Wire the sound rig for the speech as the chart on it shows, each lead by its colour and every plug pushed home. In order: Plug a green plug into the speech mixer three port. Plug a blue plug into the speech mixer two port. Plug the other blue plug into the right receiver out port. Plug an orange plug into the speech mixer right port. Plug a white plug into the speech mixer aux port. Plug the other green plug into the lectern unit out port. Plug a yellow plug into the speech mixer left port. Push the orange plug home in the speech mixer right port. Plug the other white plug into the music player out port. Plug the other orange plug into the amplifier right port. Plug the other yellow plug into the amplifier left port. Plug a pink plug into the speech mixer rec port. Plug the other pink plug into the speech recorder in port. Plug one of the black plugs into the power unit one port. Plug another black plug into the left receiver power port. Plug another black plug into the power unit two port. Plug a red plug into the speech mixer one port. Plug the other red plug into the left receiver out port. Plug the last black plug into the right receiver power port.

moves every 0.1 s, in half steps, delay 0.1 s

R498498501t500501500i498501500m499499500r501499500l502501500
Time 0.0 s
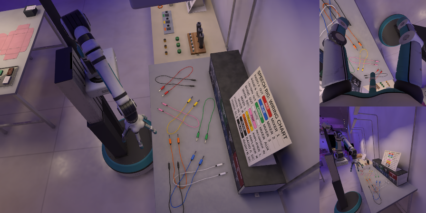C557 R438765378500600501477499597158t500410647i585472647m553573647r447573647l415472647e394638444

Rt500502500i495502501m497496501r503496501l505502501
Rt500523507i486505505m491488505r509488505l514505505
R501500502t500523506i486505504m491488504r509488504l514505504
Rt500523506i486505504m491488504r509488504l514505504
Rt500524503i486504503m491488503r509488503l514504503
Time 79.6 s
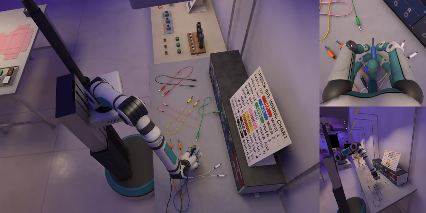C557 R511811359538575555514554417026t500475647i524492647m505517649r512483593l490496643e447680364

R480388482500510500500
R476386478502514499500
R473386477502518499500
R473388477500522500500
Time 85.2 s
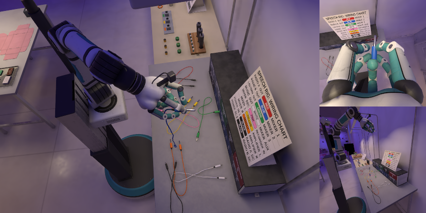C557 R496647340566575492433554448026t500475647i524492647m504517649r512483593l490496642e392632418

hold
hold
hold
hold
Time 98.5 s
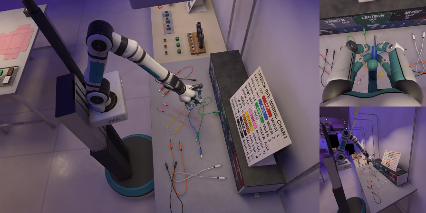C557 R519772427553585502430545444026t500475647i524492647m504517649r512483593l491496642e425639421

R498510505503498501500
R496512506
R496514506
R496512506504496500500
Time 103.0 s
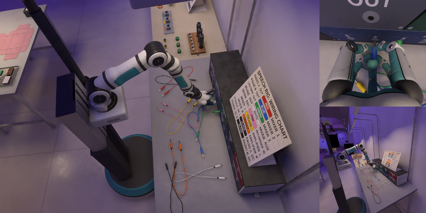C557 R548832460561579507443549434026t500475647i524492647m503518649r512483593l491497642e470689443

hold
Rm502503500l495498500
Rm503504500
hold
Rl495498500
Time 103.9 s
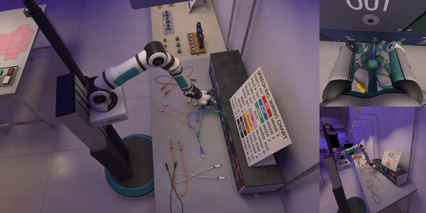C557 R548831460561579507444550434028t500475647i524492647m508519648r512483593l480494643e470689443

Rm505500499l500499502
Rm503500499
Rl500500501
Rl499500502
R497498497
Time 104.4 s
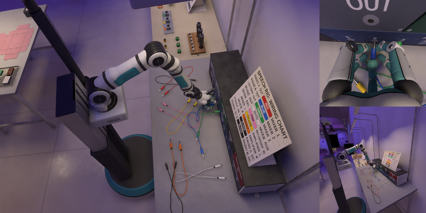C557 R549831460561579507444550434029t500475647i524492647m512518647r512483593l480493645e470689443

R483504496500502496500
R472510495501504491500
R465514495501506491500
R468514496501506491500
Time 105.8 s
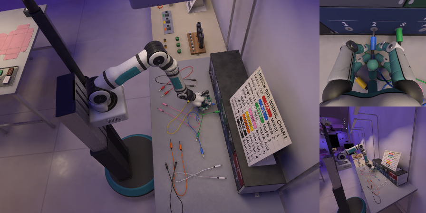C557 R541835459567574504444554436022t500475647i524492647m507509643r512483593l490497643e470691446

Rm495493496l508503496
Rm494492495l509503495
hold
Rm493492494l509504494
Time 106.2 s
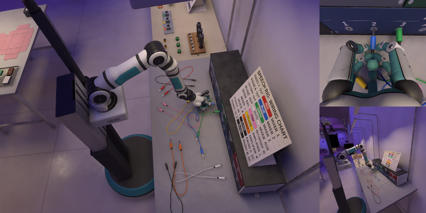C557 R541835459567574504444554436020t500475647i524492647m506506643r512483593l493496642e470691446

hold
Rm493492493l509505494
Rm492492493l509505494
hold
hold
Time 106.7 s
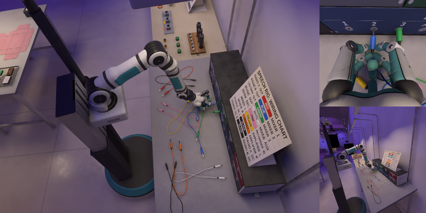C557 R541835459567574504444554436019t500475647i524492647m505504642r512483593l494496642e470691446

R507492495
R515488494
R522488495l510505492
R525494498l511506491
R523498499l511506492
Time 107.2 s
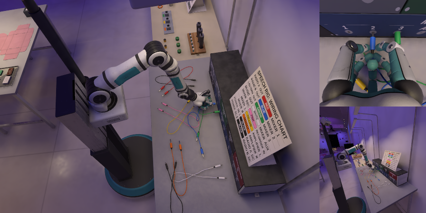C557 R544833459566575504444553436019t500475647i524492647m504506643r512483593l494498642e470691445

R523498499m493490492
R528496499l512503492
R532496499l512503492
R537496500
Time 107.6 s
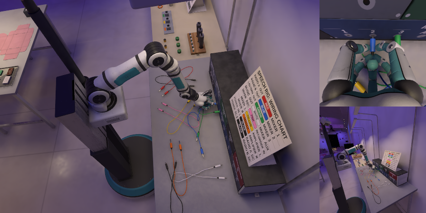C557 R546833459566575504444553436020t500475647i524492647m502509643r512483593l492501642e470692444

R533500501
R524498501
R520496500
R508498499
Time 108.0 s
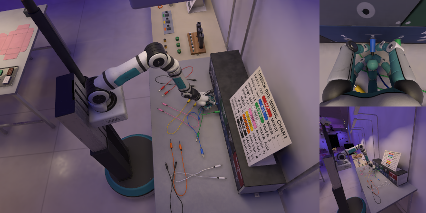C557 R548833459566575504444553436020t500475647i524492647m502509642r512483593l491501642e471692444

R497498497
R497498497
hold
Rm493491493l510504494
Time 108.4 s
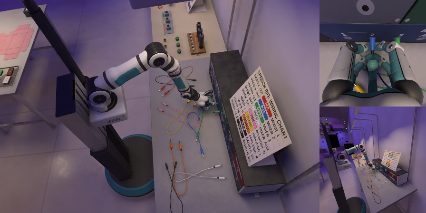C557 R547833459566575504444553436019t500475647i524492647m504506642r512483593l494499641e471692444

hold
R504496498m503505500l494498500
Rm504505500l494498500
hold
Rm504505501l494497501
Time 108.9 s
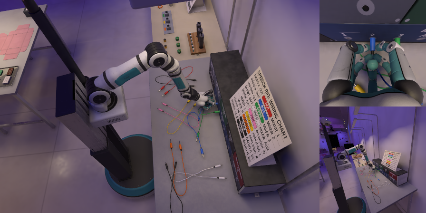C557 R548833459567574504444554436022t500475647i524492647m506509642r512483593l490498641e471692444

Rm505506503l492496504
Rm504505503l494497504
Rm502502503l498499503
Rl499500502
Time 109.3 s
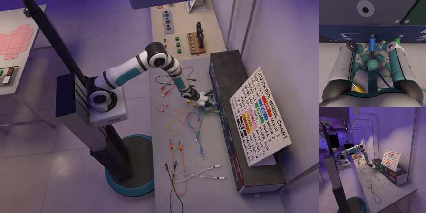C557 R548833459567574504444554436027t500475647i524492647m511515645r512483593l482494645e471692444

hold
Rl500500501
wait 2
R490486498
R480472498
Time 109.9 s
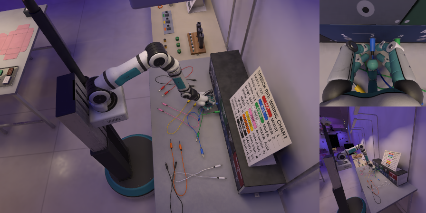C557 R547832459567574504444554436026t500475647i524492647m511515646r512483593l483495646e470691444

R462454497
R448442489500504500500
R441442468500518500500
R445454447500534500500
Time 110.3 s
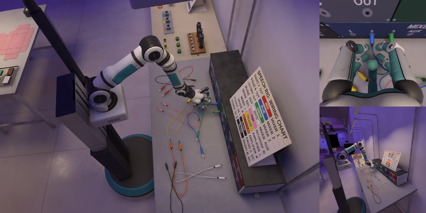C557 R537821456567574501441554440026t500475647i524492647m511515646r512483593l483495646e464678444

R458470431500548500500
R472486423500560500500
R479494420500566500500
R483498418498566501500
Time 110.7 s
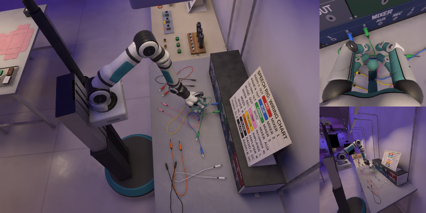C557 R530817439562574474422554470026t500475647i524492647m511515646r512483593l483495646e461674444

R486500415498566501500
R488500414500566500500
R490500415500566500500
R488504414498568501500
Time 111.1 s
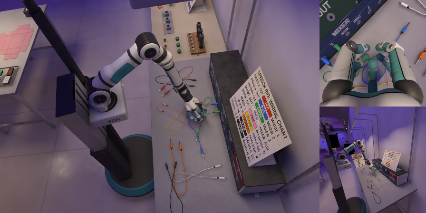C557 R527817420542574448417554510026t500475647i524492647m511515646r512483593l483495646e464676441

R483506414499566503500
R483508414500564500500
R488522418500552500500
R494536429500534500500
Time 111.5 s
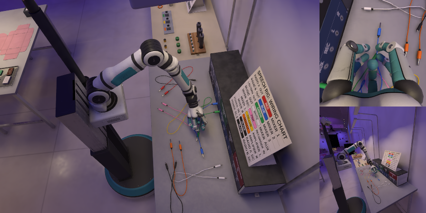C557 R523820401514575435430554546026t500475647i524492647m511515646r512483593l483495646e469682434

R499540451500518500500
R500536474
R498522490
hold
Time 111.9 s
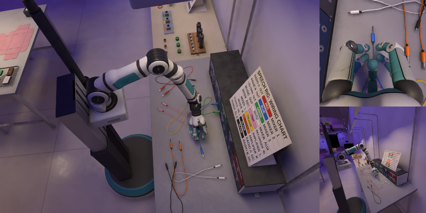C557 R522827394508575434433554552026t500475647i524492647m511515646r512483593l483495646e473689430

hold
R499498498500500500500
R499498498
R498498496
R501502482
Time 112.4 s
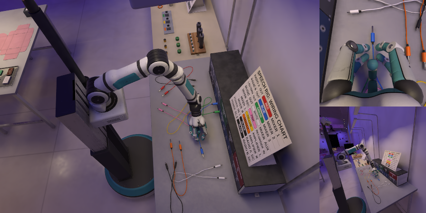C557 R522827394508574434433554552026t500475647i524492647m511515646r512483593l483495646e473689430

R504510464
R507518443500498500500
R510524431
R507530443
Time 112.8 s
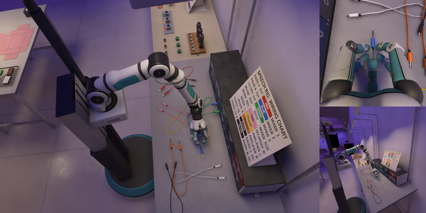C557 R524830385509574434433553551026t500475647i524492647m511515646r512483593l483495646e475693422

R502532464499498498500
R498530486
R497526497500498500500
R497518499
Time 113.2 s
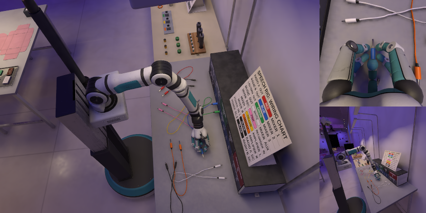C557 R525837378509574434433554551026t500475647i524492647m511515646r512483593l483495646e476698419

R497514499
R500508500
R497506499m499502501l497501501
R497506499m498504502l495502502
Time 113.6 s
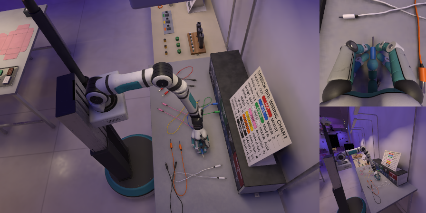C557 R525840378510574434432554550026t500475647i524492647m512513645r512483593l485493645e477701419

Rm496505502l493504503
Rm494506502l492506503
Rm493508502l490507503
Rm491499499l504509499
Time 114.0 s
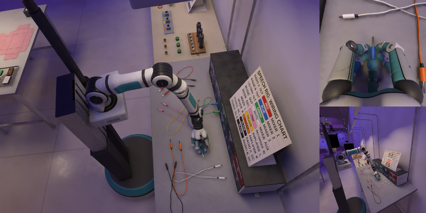C557 R525840378510574433432554550025t500475647i524492647m511512646r512483593l485493646e477701420

Rm489492493l511508493
Rm490493493
Rm492496495l506506495
Rm492498496l504507496
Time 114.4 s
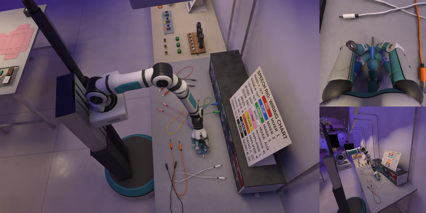C557 R525840378510574434432554550023t500475647i524492647m509509645r512483593l488494645e477701420

Rm492499497l503508497
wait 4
R496500500
R496496500
R496494500
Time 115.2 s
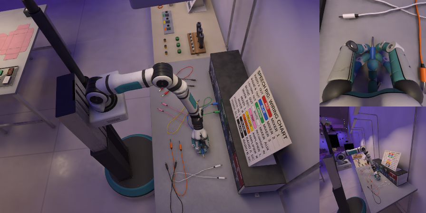C557 R525840378510574434432554550023t500475647i524492647m508510644r512483593l487494644e477701419

R497488499
R498478501
R498466501l507505496
R496444502500498500500m492494495l508505495
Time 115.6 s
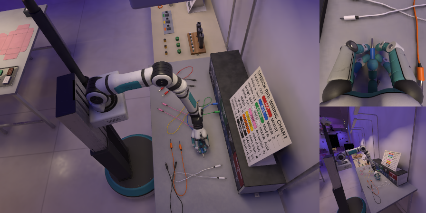C557 R525837378510574434432554550024t500475647i524492647m507512645r512483593l485498645e476697420

R497424508500494500500m492494494l509505494
R493422531500484500500m491494494l510505494
R491432556500472500500m491493494
R489452576500462500500
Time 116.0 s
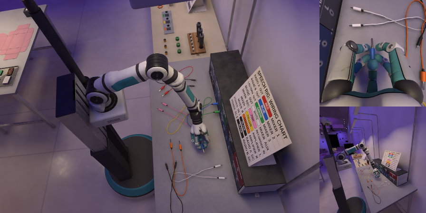C557 R524821383516574435428554544024t500475647i524492647m506512645r512483593l485498645e470681423

R488470585500454500500
R490482589500448500500
R490486591500448500500
R489488593500448500500
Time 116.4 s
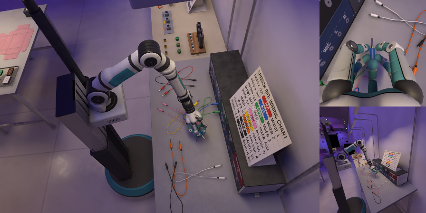C557 R523815403538574445417554515024t500475647i524492647m506512645r512483593l485498645e464673433

R487490594500446500500
R487490592502446499500
R486492590503448501500
R488490592503448501500
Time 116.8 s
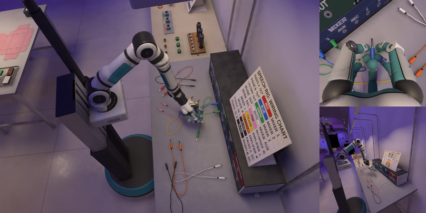C557 R521813425557574464418554481024t500475647i524492647m506512645r512483593l485498645e459668440

R491490593502448499500
R495490591500448500500
R502492588500448500500
R526494582502456499500
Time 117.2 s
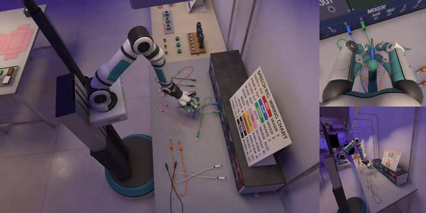C557 R519811447566574489431553450024t500475647i524492647m506512645r512483593l485498645e456666445

R551494570502466499500
R573496541503480501500
R586498514503492501500
R574498500502496499500
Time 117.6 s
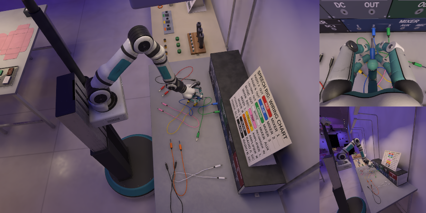C557 R532811460566575503443553437023t500475647i524492647m506512645r512483593l485498645e458669444

R549496499
R526496500
hold
hold
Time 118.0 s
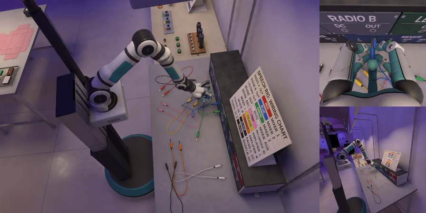C557 R541811461566575505444554437023t500475647i524492647m506512645r512483593l485498645e460671443

hold
R510494498500504500500
R521492498500508500500
R519494499
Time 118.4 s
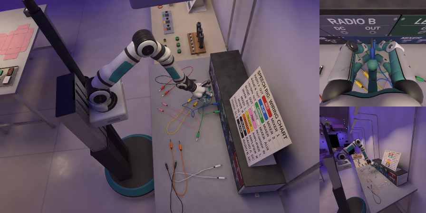C557 R543810460567575503443554438023t500475647i524492647m506512645r512483593l485498645e460672443

R512496497
R507496497
R507498497
R508498499
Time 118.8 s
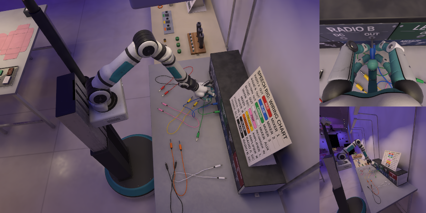C557 R546810460567574502442554439023t500475647i524492647m506512645r512483593l485498645e461673443

R506498500
hold
hold
hold
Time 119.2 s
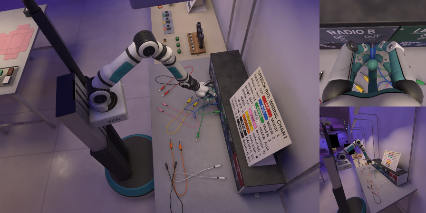C557 R547810461567574502442554439023t500475647i524492647m506512645r512483593l485498645e461673443

hold
hold
hold
hold
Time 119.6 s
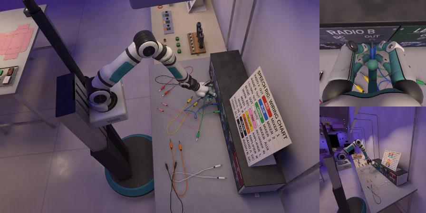C557 R547810461567574502442554439023t500475647i524492647m506512645r512483593l485498645e461673443

hold
hold
hold
hold
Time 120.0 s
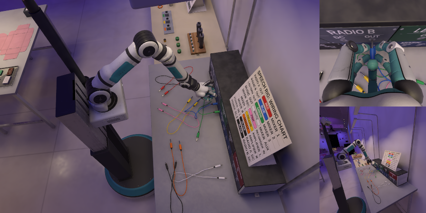C557 R547810461567574502442554439023t500475647i524492647m506512645r512483593l485498645e461673443

R504498498
R510496498
R512496497
R509496496
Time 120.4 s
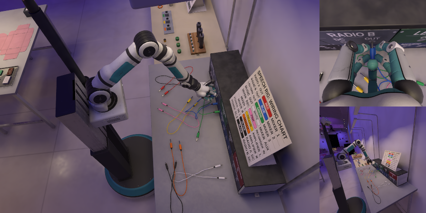C557 R549810461567575502442554439024t500475647i524492647m506513645r512483593l485499645e462673443

R506496498
hold
hold
hold
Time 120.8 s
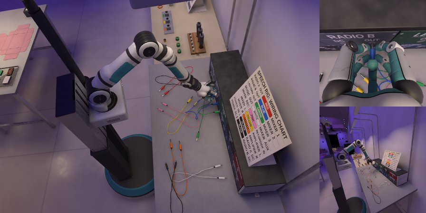C557 R549810461566575502442553439024t500475647i524492647m505513645r512483593l484499645e462674443

hold
Rm497498497l503501497
Rm504505500l494498500
hold
Rm504505500l494498500
Rm505504499l494497500
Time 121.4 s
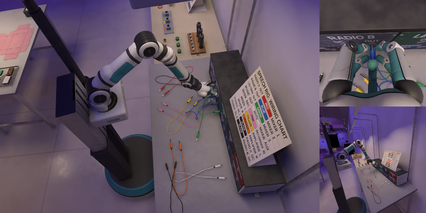C557 R550810461567575502442554439027t500475647i524492647m509517644r512483593l479498645e462674443

Rm505503501l498497501
Rm504501502l500497502
Rm501499502l502498502
Rm500498502l502498501
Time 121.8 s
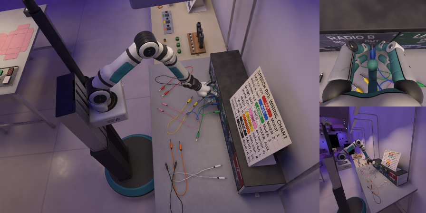C557 R550810461567574502442554439030t500475647i524492647m513520646r512483593l477494646e462674443

hold
hold
hold
R483504496500498500500
R467510494500496500500
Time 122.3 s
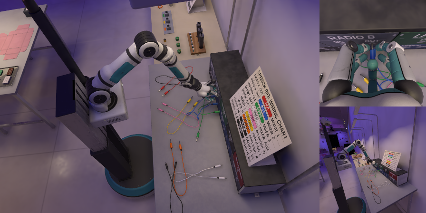C557 R550810461567574502442554438029t500475647i524492647m513518647r512483593l478493647e462673443

R462514492500496500500
R466512492500496500500
R479508496
R492500497
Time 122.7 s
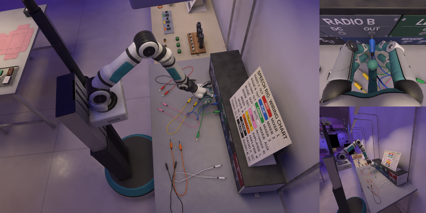C557 R542813460566575504444553436029t500475647i524492647m513518647r512483593l478493647e461673443

hold
hold
Rm497495500l506502500
Rm494492497l509503498
Rm494491496l509503497
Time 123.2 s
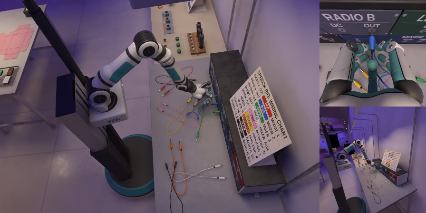C557 R542813460566575504444553436028t500475647i524492647m512516647r512483593l480494647e461673443

Rm493490494l510503495
Rm494491495l510503495
Rm494492496l509503496
Rm495493496l508503496
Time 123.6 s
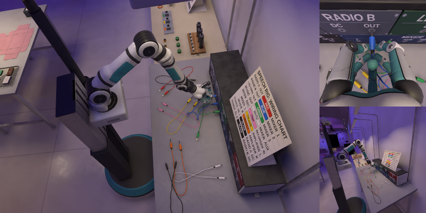C557 R542813460566575504444553437019t500475647i524492647m505506642r512483593l491497642e461673443

Rm494492495l509503496
R499498498l509504495
Rm493492494l509504495
Rl510505494
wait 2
R506494500
R512488504
